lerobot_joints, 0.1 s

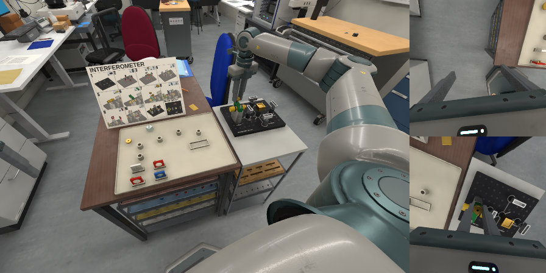R joints 84 64 -79 85 -93 94 -159, 621 -518 881, 1 1 -100, 0 -100 -1, 25. L joints 84 55 -71 110 92 -104 54, 561 330 937, 0 0 -100, -1 -100 0, 128. Torso joints 614. Camera 124 -40 1338, 58 -34 -74, -50 -86 0
{"right_j1.pos": 84.3, "right_j2.pos": 63.6, "right_j3.pos": -79.4, "right_j4.pos": 84.8, "right_j5.pos": -93.0, "right_j6.pos": 94.4, "right_j7.pos": -159.1, "right_grip.pos": 19, "left_j1.pos": 84.4, "left_j2.pos": 55.4, "left_j3.pos": -71.3, "left_j4.pos": 109.6, "left_j5.pos": 91.5, "left_j6.pos": -104.2, "left_j7.pos": 53.5, "left_grip.pos": 100, "t1.pos": 614.4}

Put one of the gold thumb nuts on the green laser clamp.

{"right_j1.pos": 84.1, "right_j2.pos": 63.6, "right_j3.pos": -79.5, "right_j4.pos": 84.9, "right_j5.pos": -93.1, "right_j6.pos": 94.3, "right_j7.pos": -159.1, "right_grip.pos": 0, "left_j1.pos": 84.4, "left_j2.pos": 55.4, "left_j3.pos": -71.3, "left_j4.pos": 109.6, "left_j5.pos": 91.5, "left_j6.pos": -104.2, "left_j7.pos": 53.6, "left_grip.pos": 100, "t1.pos": 614.4}
